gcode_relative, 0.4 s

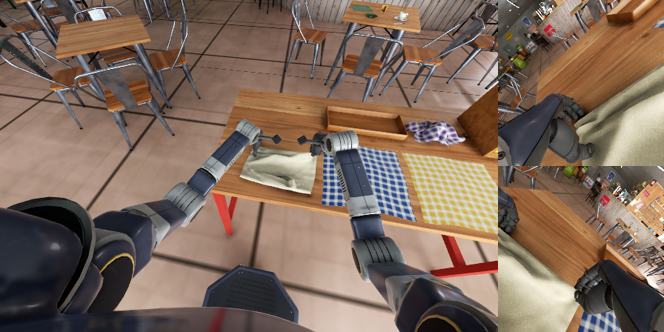R 632 -150 69, 5 1 -100, 100 5 5, 0, tips 17 45 122, 21 57 126, 4 54 124, -13 51 122, -28 53 110. L 659 91 15, 0 0 -100, -100 4 0, 55, tips 15 -11 124, 21 -81 125, 4 -82 125, -13 -83 122, -28 -84 110. Base. Head 12 54. Camera 104 14 661, 57 12 -81, 20 -98 0

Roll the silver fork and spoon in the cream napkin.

T2 G91 G1 X0.0 Y0.0 Z0.0 A0.0 B0.0 C0.0 S25.5
T2 M100 (thumb) 0.9 -20.0 -3.0
T2 M100 (index) -0.1 11.5 -1.2
T2 M100 (middle) 0.0 5.6 -1.1
T2 M100 (ring) 0.0 5.6 0.0
T2 M100 (little) 0.0 6.3 0.0
